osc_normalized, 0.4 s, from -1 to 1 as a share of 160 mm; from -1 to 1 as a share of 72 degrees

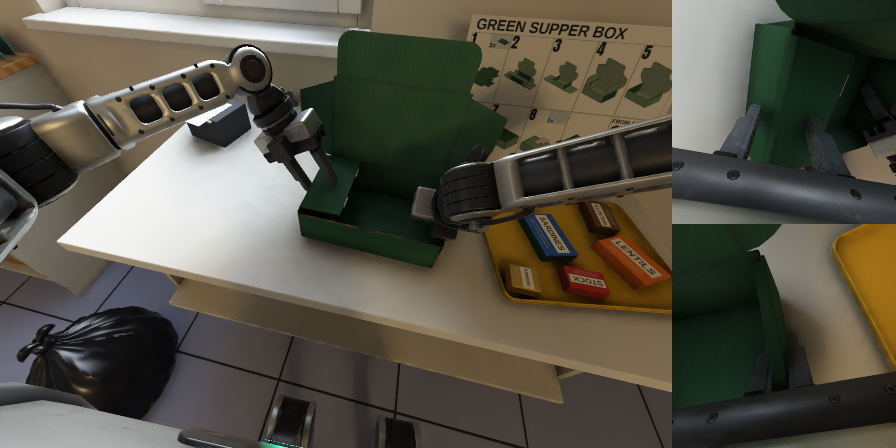R 484 -121 26, 54 -8 -84, -12 -99 1, 9. L 496 112 79, -7 -49 -87, -12 -86 50, 50. Base. Camera 113 13 428, 63 11 -77, 17 -99 0

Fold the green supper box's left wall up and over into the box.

[0.000, 0.000, 0.000, 0.000, 0.000, 0.000, 0.87, 0.005, -0.041, -0.144, 0.347, -0.070, 0.011, 0.10, 0.000, 0.000, 0.000]
